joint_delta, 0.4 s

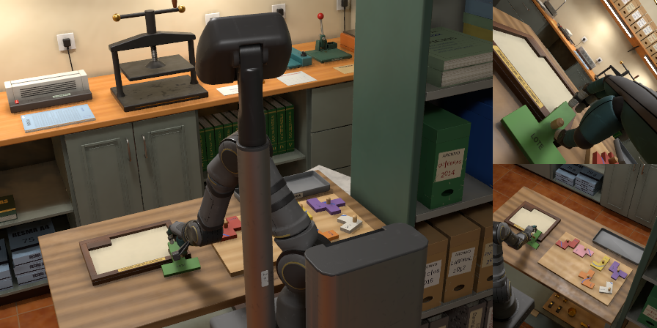R joints -40 23 -16 132 23 -34 -9, 495 157 920, 39 1 -92, 91 18 38, 38, tips 13 15 104, 18 64 105, 3 66 105. Torso joints 569. Base. Camera -908 513 1851, 83 -34 -44, -39 -92 -5

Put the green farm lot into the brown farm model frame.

R502562504466509481504489t500505500i500494500m500494500
